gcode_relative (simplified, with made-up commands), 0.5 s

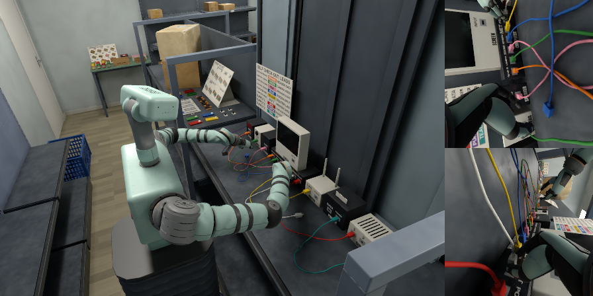R 616 96 48, 69 0 -72, 2 100 3, 4, tips 16 26 104, 15 49 105, 6 37 52. L 521 389 71, 37 61 -71, -86 51 0, 21, tips 13 -16 104, 13 -62 105, 6 -37 62. Base. Camera -13 -774 882, 27 80 -53, 93 -36 -7

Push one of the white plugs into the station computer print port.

T1 G91 G1 X9.9 Y-3.1 Z-0.4 A0.4 B-0.2 C0.6 S0.0
T1 M100 (thumb) 0.4 10.0 -5.0
T1 M100 (index) 1.9 -8.1 -5.9
T2 G91 G1 X-1.0 Y0.1 Z0.4 A0.0 B0.0 C0.0 S20.3
